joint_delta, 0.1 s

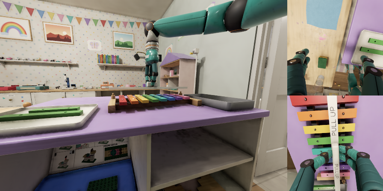R joints 129 72 -82 86 104 -94 51, 584 -246 881, 0 0 -100, 99 -13 0, 10, tips 0 -13 145, 12 14 146, -12 14 146. L joints 122 84 -65 82 -80 108 -61, 560 368 943, 0 0 -100, 0 -100 0, 126, tips 0 75 145, 12 -74 147, -12 -74 147. Torso joints 300. Camera 171 -35 882, 92 -38 -13, -38 -93 0

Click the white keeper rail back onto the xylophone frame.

R497479501454492497474490t500521489i500481491m500482492
